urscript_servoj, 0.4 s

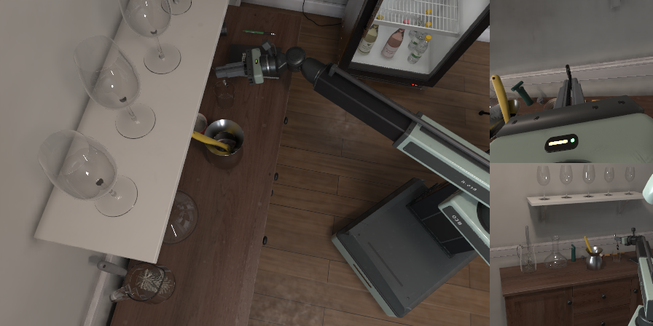R joints 72 288 74 -43 -78, 522 -892 198, 85 -49 -19, -50 -87 0, 7. Torso joints 548. Camera 864 -255 1222, -21 -29 -93, -83 56 1
servoj([1.2505, 0.288, 1.2834, -0.7471, -1.3536])
rq_move(240)
set_torso([0.548])

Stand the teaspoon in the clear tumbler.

servoj([1.2511, 0.287, 1.3010, -0.7450, -1.3668])
rq_move(255)
set_torso([0.500])
